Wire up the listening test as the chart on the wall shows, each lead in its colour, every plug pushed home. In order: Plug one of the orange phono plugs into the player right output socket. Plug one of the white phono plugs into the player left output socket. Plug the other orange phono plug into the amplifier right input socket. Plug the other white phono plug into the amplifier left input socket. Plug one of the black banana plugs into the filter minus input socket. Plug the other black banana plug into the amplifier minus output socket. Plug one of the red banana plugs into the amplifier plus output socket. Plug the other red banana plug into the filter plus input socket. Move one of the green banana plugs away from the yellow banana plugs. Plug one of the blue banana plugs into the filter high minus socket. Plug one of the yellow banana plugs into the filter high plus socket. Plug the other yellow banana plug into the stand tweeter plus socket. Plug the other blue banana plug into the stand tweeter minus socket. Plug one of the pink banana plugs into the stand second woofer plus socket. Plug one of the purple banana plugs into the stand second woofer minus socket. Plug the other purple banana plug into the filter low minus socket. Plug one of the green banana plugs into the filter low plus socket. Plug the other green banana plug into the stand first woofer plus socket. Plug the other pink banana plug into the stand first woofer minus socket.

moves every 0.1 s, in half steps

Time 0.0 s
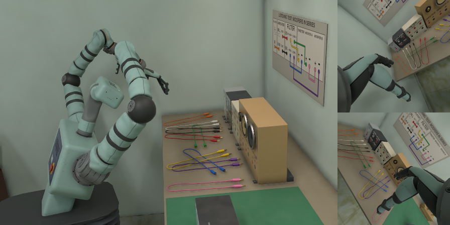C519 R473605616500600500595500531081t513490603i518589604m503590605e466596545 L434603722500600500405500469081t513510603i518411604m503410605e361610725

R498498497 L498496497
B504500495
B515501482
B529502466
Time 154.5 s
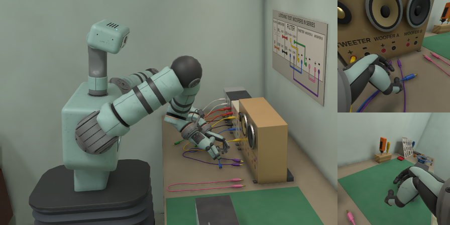C519 R526647549552585508529491405012t514523590i514556592m505537562e503562518 L535682624497575433400498502012t514478590i515444592m506464562e465607690

L500510500498498494500e485536504
Le496512501
hold
hold
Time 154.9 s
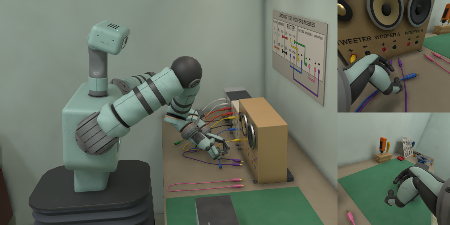C519 R526647549552585508529491405012t514523590i514556592m505537562e503562517 L536682624499574433400499502012t514478590i515444592m506464562e463611691

L496500485502500499500
L496504472
L496510462
L498516456
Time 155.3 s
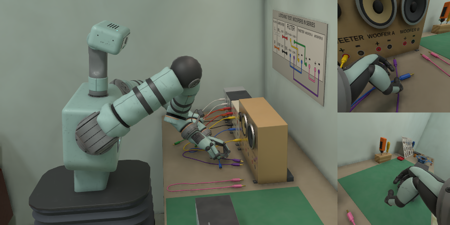C519 R526647549552585508529491405012t514523590i514556592m505537562e503562518 L535685618499575433400500502012t514478590i515444592m506464562e462619690

L499522463
L497522474
L498518484
L497512492
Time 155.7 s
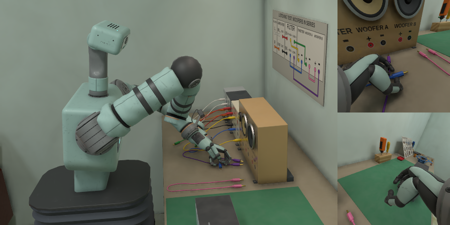C519 R526647549552585508529491405012t514523590i514556592m505537562e503562518 L535690613499575433400500502012t514478590i515444592m506464562e462628688

L498504497
hold
hold
hold
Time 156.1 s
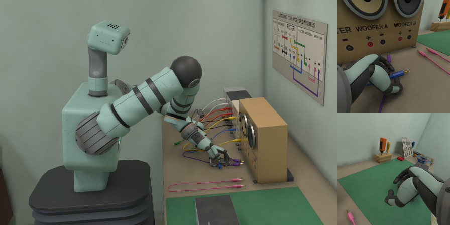C519 R526647549552585508529491405012t514523590i514556592m505537562e503562518 L535690613499575433400500502012t514478590i515444592m506464562e462629687

Lt500495500i500505500
hold
Li500505500
Lt500502500i501505500
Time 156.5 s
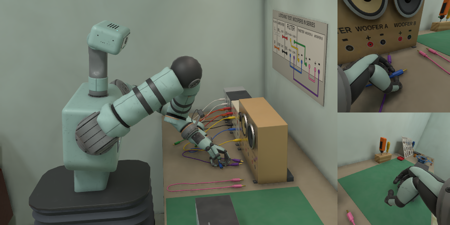C519 R526647549552585508529491405012t514523590i514556592m505537562e503562518 L535690613499575433400500502006t515474590i515448592m506464562e462629687

Li501505500
Li501505500
Li501505500
Li500505499
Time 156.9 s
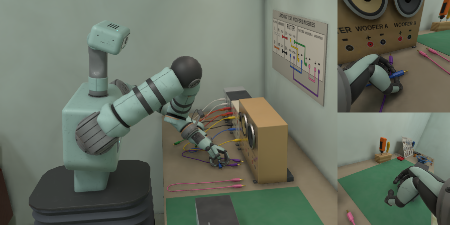C519 R526647549552585508529491405012t514523590i514556592m505537562e503562518 L535690613499575433400500502006t515477590i516453592m506464562e462629688

Li500505499
Lt500498500i500502499
Lt500493497i501506496m500500498
Lt501488495i502510493m500500497
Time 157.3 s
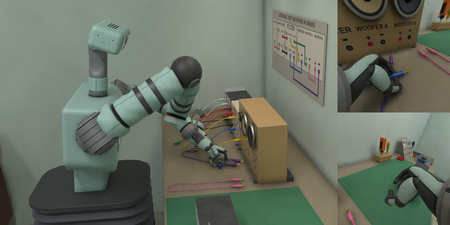C519 R526647549552585508529491405012t514523590i514556592m505537562e503562518 L535690613499575433400500502003t515475590i516455592m506464561e462629688

Lt501487494i502512492
Lm500500497
L498498497t501488495m500500497
Li502513492
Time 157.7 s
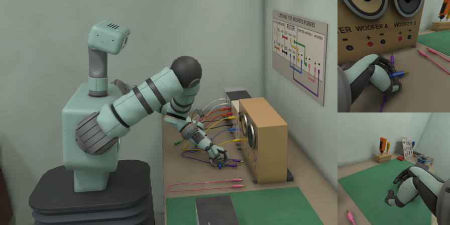C519 R526647549552585508529491405012t514523590i514556592m505537562e503562518 L535690613499575433400500502003t514474590i517455592m506464558e462629688

L499492498499500498500m500500497
L498480501494500499500
L498470504488498501500t502487494i503514492m500500497
L498468507480496503500
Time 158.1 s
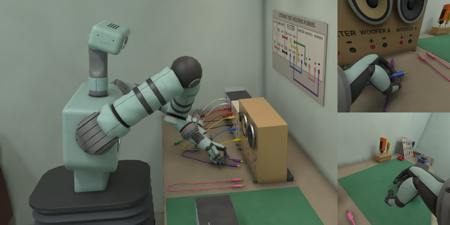C519 R526647549552585508529491405012t514523590i514556592m505537562e503562518 L535686614499570429400499501002t514474591i516455592m506464555e461626689

L498470514472494504500
L500474520468490505500
L503478523467486503500i503513491m500499499
L501482524467486503500
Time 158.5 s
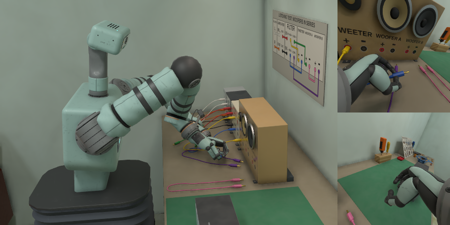C519 R526647549552585508529491405012t514523590i514556592m505537562e503562518 L536681619504551414400496493003t514474591i516455593m506463553e465615690

L498486524468484505500
L498488524470480503500
L500488523473476501500
L500490526476472501500
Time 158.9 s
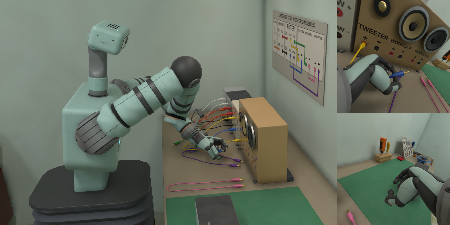C519 R526647549552585508529491405012t514523590i514556592m505537562e503562518 L537678624518531407403490478003t514474591i516455593m506463553e461616691

L500490526480470500500
L501490524484466500500
L503492523492464499500
L502494519497464500500
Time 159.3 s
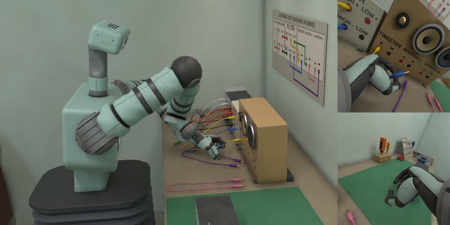C519 R526647549552585508529491405012t514523590i514556592m505537562e503562517 L539676631542522412412487455003t514474591i516455593m506463553e455620693

L501494517501464502500
L502494516505464503500
L503494513511464504500
L503494510513464507500
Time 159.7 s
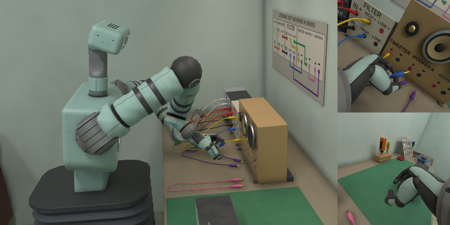C519 R526647549552585508529491405012t514523590i514556592m505537562e503562517 L540676635563528428428489432003t514474591i516455593m506463553e454621693

L503494508515466509500
L504494505516468508500
L505494503517468509500e526514487
L505494503517468509500
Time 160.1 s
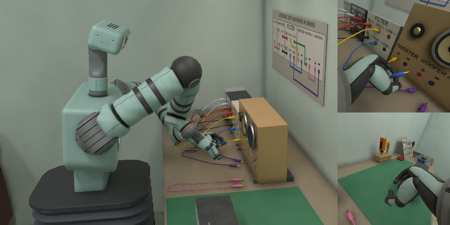C519 R526647549552585508529491405012t514523590i514556592m505537562e503562518 L542676638576541450447494415003t514474591i516455593m506463553e458623691

L506494501519470511500
L506494498518470514500
L506494498518470514500
L509494498518470514500
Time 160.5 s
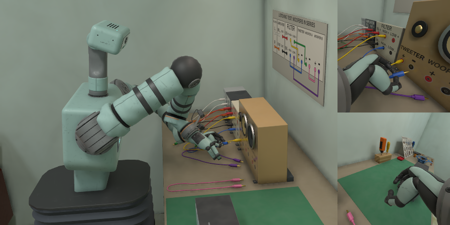C519 R526647549552585508529491405012t514523590i514556592m505537562e503562518 L543676639580555474468502405003t514474591i516455593m506463553e463629687

L510496497518472514500
L512496496518472514500
L512498496518470514500
L515498496517470515500
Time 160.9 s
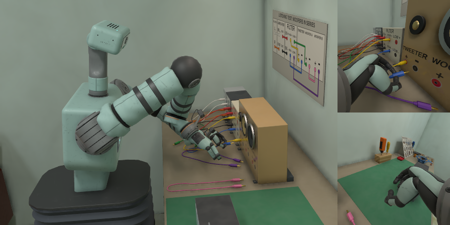C519 R526647549552585508529491405012t514523590i514556592m505537562e503562518 L546677639575566499488513402003t514474591i516455593m506463553e470639678

L518498496517472515500
L518500496514476512500
L518502496512482509500
L519504498508488507500
